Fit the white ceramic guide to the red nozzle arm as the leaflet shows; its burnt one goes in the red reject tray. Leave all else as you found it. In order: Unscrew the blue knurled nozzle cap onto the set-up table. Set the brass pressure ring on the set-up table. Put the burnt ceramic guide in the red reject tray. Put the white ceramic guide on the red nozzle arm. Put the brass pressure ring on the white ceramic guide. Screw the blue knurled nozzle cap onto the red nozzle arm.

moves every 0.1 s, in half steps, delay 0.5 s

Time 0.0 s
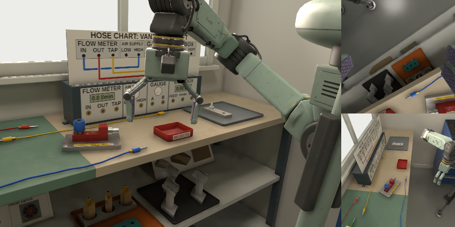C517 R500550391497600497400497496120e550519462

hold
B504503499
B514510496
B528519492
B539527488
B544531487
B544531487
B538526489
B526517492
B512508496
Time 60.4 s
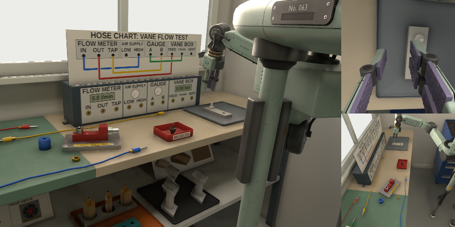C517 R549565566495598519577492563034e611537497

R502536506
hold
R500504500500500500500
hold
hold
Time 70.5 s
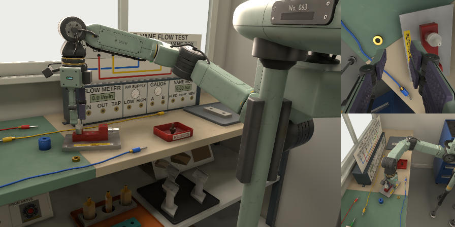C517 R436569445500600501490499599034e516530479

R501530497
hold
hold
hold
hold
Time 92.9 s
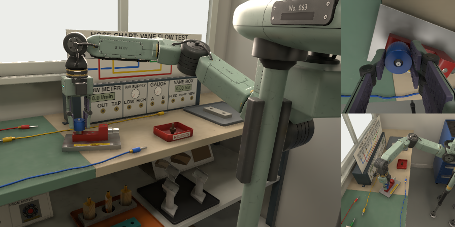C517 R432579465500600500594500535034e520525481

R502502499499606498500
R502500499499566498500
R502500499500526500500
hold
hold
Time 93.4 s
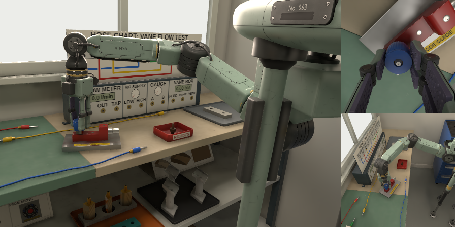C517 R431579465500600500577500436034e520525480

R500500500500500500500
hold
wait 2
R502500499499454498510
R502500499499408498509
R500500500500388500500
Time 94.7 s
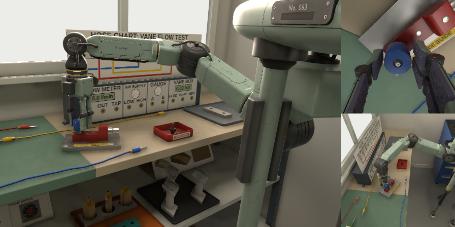C517 R432579465500600500597500474043e520527481

R500500500500384500500
R500500500500382500500
R500500500500384500500
R500500500500386500500
R500500500500384500500
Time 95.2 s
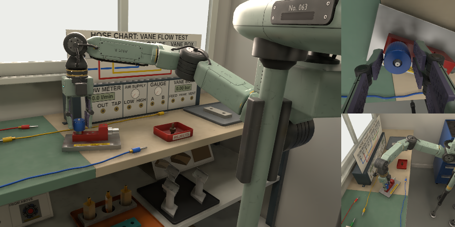C517 R432580465500600500572500569043e519531482

R500500500500386500500
R500500500500388500500
R500500500500384500500
R499500498500384500500
R500500500500386500500
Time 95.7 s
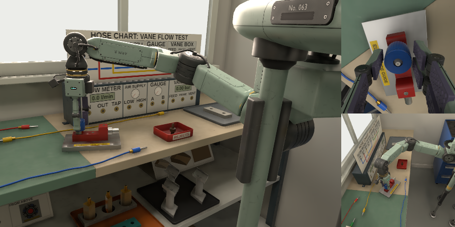C517 R432580465500600500474500597043e519534483

R500502500500384500500
R500502500500386500500
R500500500500386500500
R500500500500386500500
R500500500500386500500
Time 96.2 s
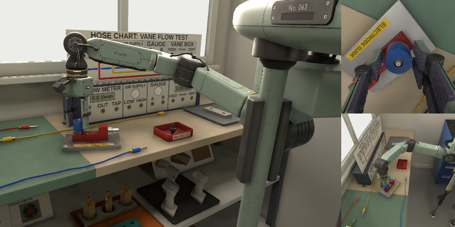C517 R432579465500600500404500528043e518537484

R500500500500384500500e504488499
R500500500500392500487
R500498500500434500500
R500500500500482500500
R500500500500544500500
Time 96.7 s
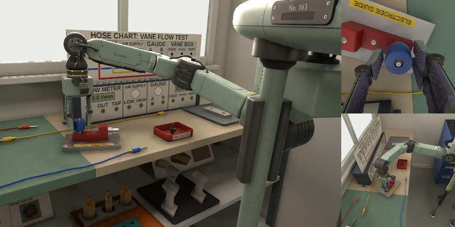C517 R432580465500600500427500431043e518539484

R500500500500588500500
R500500500500610500500
R500500500500616500500
R500500500500618500500
R500500500500616500500
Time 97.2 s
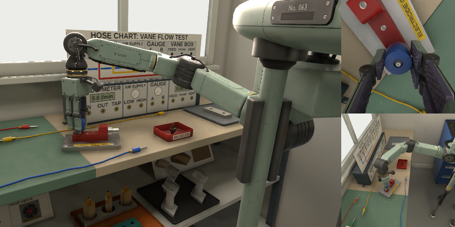C517 R432580465500600500458500409035e518537484

R500500500500614500500
R501500502500614500500
R501500502500614500500
R501500502499614498500
R500500500499614498500
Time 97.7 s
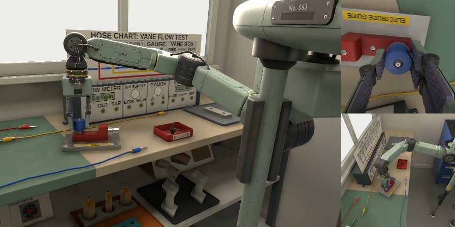C517 R432580464500600500401500489034e519535483

R502500499500616500500
R502502499502616499500
R502502499500616500500
R502502499499616498500
R502502499499614498500
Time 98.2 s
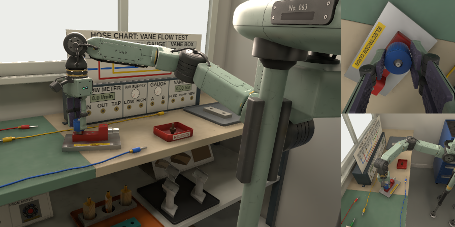C517 R432580465500600499439500579034e519531482

R502502499499614498500
R502502499499612498500
R502502499499612498500e500502500
R502502499500614500500
R502502499500616500500e500498500
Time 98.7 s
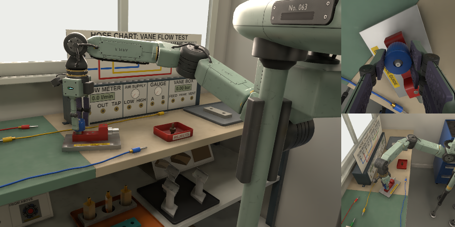C517 R432580465500600500539500592034e520527481

R500502500499616498500e496508501
R500502500499614498500
R500502500499614498500
R500502500500614500500
R500502500500608500500
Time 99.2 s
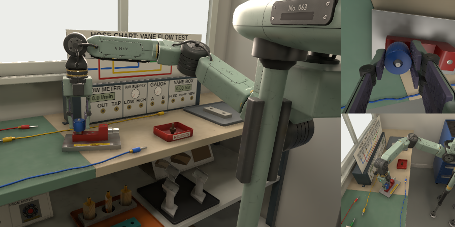C517 R432580465499600500599501514034e521525481

R500502500500570500500
R500502500500526500500
hold
hold
R500500500500454500510
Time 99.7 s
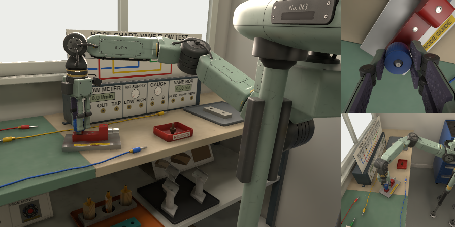C517 R432580465500600500564500423034e521523480

R500500500500408500508
R500500500500388500500
R500500500500386500500
R500500500500386500500
R500500500500384500500
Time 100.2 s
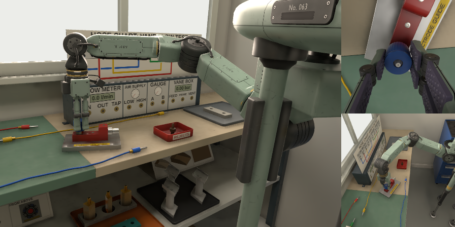C517 R432580465500600500563500423036e521523480

R500500500500386500500
R500500500500386500500
R500502500500386500500
R500500500500384500500
R500500500500386500500
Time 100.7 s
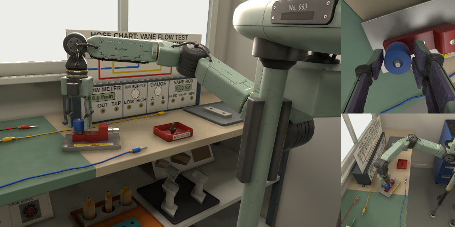C517 R432580465500600500599500516043e520528481

R500500500500386500500
R499502498500384500500
R499500498500386500500
R500500500500386500500
R500500500500386500500
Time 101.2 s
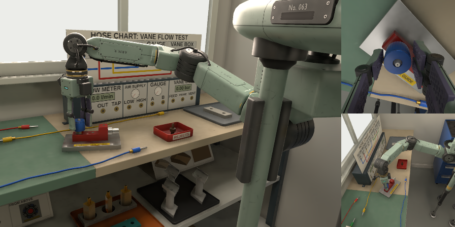C517 R432580465500600500537500593042e519532483

R500500500500386500500
R500500500500388500500
R500500500500384500500
R500500500500386500500
R500500500500386500500
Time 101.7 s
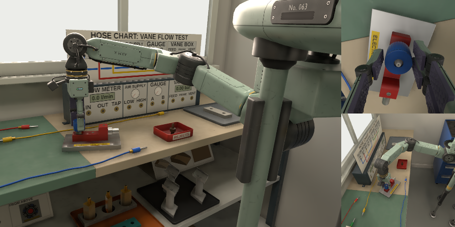C517 R432580465500600500438500578042e518535483

R500500500500384500500
R500500500500386500500
R500500500500386500500
R500502500500388500500
R500500500500392500488e499492498
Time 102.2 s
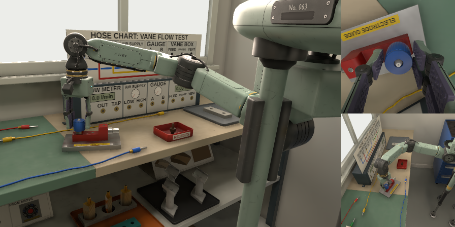C517 R432580465500600500401500486042e518537484

R500500500500432500500
R500498500500484500500
R500502500500544500500
R500502500500588500500
R500502500500610500500
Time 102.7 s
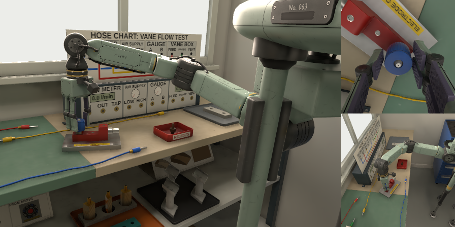C517 R432580465500600500460500408042e518539484

R500502500500616500500
R500502500500616500500
R500502500500614500500
R500502500500614500500
R501502502500616500500
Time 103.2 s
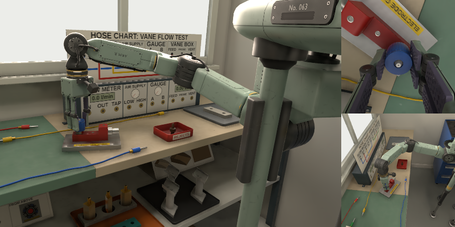C517 R432580465500600500427500432034e518537484

R501502502500616500500
R501502502500616500500
R501502502499616498500
R501502502499616498500
R501502502500616500500
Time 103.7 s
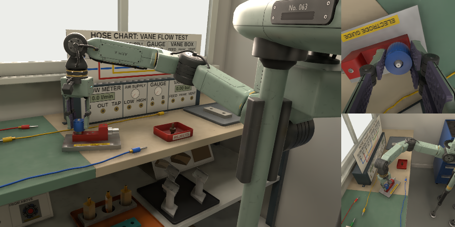C517 R432580464500600500404500529034e519533483

R503502501500616500500
R503502501500614500500
R503502501499616498500
R502502499499614498500
R502502499499616498500
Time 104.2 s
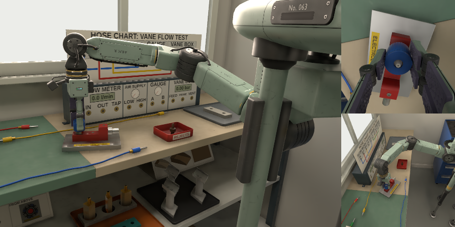C517 R431580464500600500477500597034e520530482

R502502499499614498500e499496498
R502502499499616498500
R502502499499612498500e498504501
R502502499499616498500e498506501
R502502499499614498500
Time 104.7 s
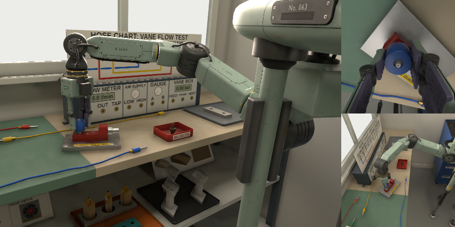C517 R431580465499600500572501570034e521526481

R501502497499616498500
R501502497499616498500
R501502497500604500500
R499502498500566500500
hold
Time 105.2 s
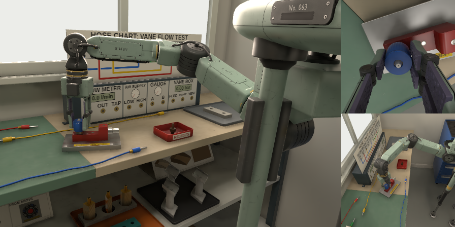C517 R432580465500600500596500473034e521525481

R499500498
R499500498500500500500
hold
hold
R499500498500454500510
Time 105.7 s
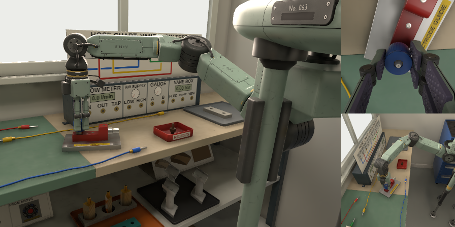C517 R432580465500600500554500416034e521522479

R499500498500410500509
R499500498500388500500
R501500502500388500500
R501502502500384500500
R501502502500386500500
R500500500500388500500
R500500500500386500500
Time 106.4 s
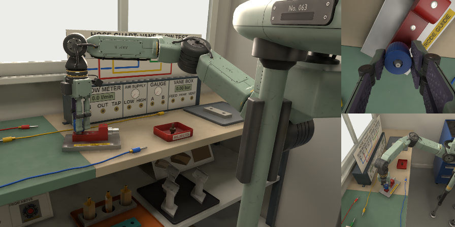C517 R432580464500600500583500444042e521524480

R500500500500388500500
R500500500500388500500
R500500500500386500500
R500500500500388500500
R500500500500386500500
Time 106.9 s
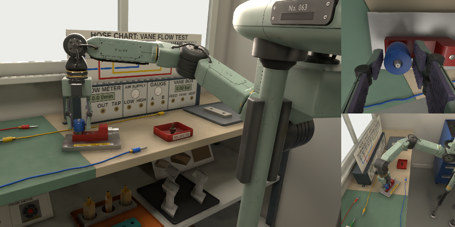C517 R432580465500600500590500544043e520529482

R500500500500386500500
R500500500501388502500
R500502500500386500500
R500500500500386500500
R500500500500384500500
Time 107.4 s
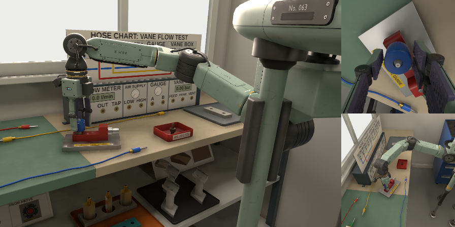C517 R432580465500600500510500600043e519533483

R500500500500388500500
R500500500500386500500
R500500500500386500500
R500500500500386500500
R500500500500388500500
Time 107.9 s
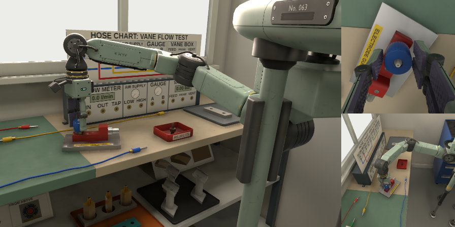C517 R432580465500600500420500560043e518536484

R500500500500386500500
R500502500500386500500
R500502500500386500500
R500500500500388500500
R500498500500396500480
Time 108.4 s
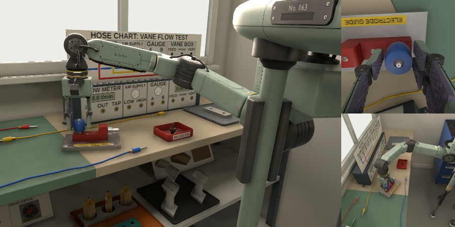C517 R432580465500600500408500462043e518538484

R499500498500434500500
R499500498500482500500
R500500500500540500500
R500500500500584500500
R500500500502604499500e508476498
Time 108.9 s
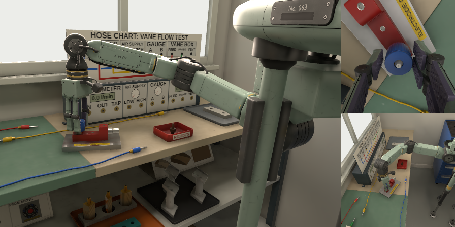C517 R432580465500600500485500401043e517540484

R500500500502606499500
R500500500500608500500
R500500500500608500500
R500500500500610500500
R500500500500606500500
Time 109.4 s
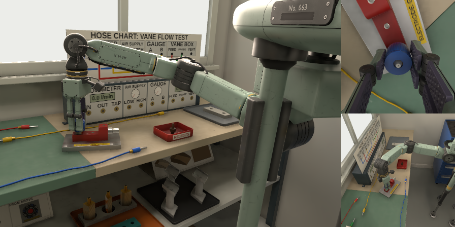C517 R432580465500600500465500406034e518538484

R500500500500608500500
R501500502500608500500
R501500502500608500500
R501502502500608500500
R500502500500608500500
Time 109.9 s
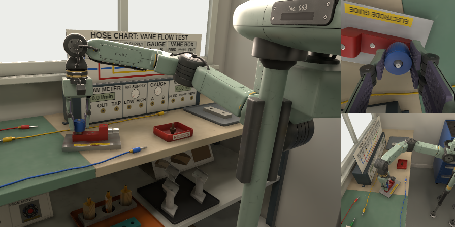C517 R432580464500600500403500476034e519535483

R500502500500608500500e502496499
R502502499500606500500
R502502499500610500500
R502502499499608498500
R502502499499606498500
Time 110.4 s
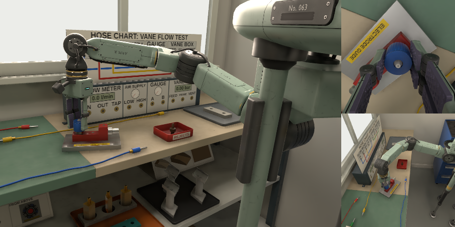C517 R432580464500600500426500567034e519531483

R502502499500606500500
R502502499500610500500
R502502499500608500500
R502502499498606501500
R502502499498596501500e502494499
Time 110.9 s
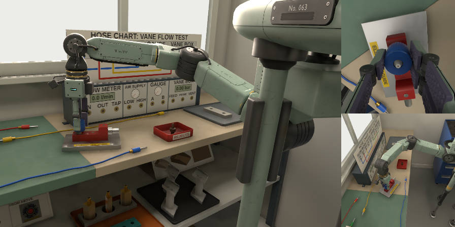C517 R431580465500600500513500599034e520529482

R502502499498582501500
R502502499500572500500e501502502
R501502497500562500500e497512505
R502502499500550500500
R502502499498542501500
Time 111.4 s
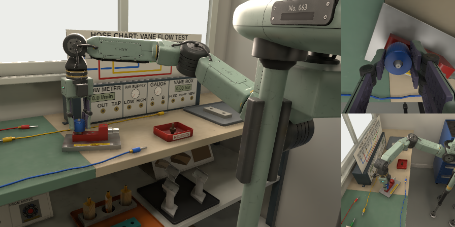C517 R432580465500600500589500546034e520525480

R502502499498526501500
hold
hold
R500500500500500500500
hold
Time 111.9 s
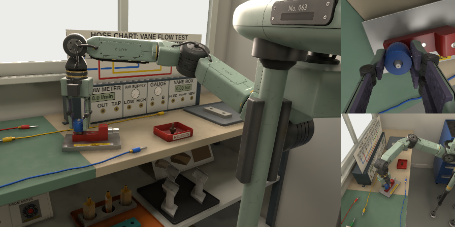C517 R432580465500600500600500492034e520526481

hold
hold
R500500500500500500513
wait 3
R500498500
R500484500
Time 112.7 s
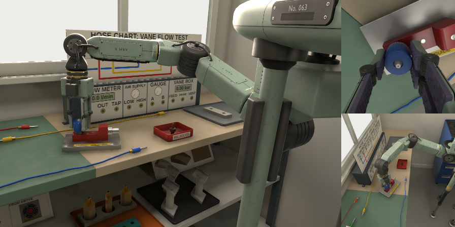C517 R432580465500600500599500484034e521526481

R500466500
R501446497
R503434497500500500513
R513430494502500508500e520476502
R528432489507500517500e544486528
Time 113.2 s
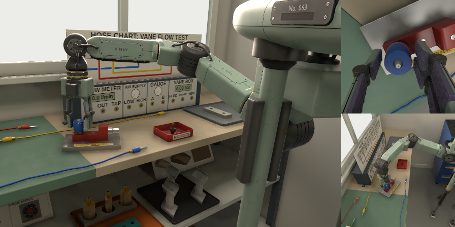C517 R432580465500600500599500484047e521525481

R541444489510500524500e563500547
R546456486510500531500e570514556
R548466485510500532500e573516553
R550466484510500532500e567522546
R545468484509500529500e559518536
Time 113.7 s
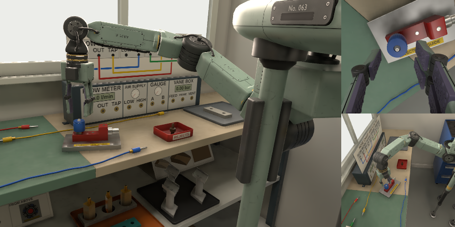C517 R433565464496600501599504484056e525520481

R539472486508500525500e555508527
R532480490506500519500
R523486493504500513500
R511492496502500508500
hold
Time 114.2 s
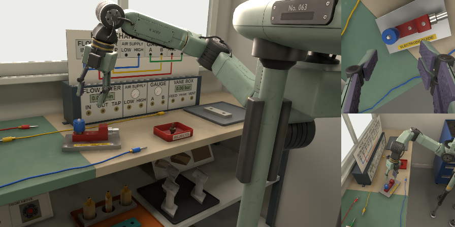C517 R446554460468594511593533486060e543524494

hold
hold
hold
hold
hold
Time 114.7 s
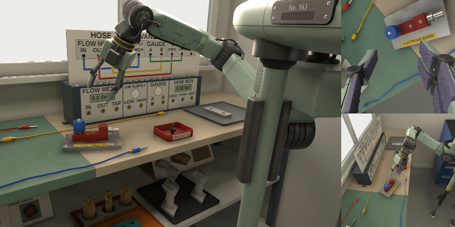C517 R452549458455588515587547488060e551524497

hold
hold
hold
hold
hold
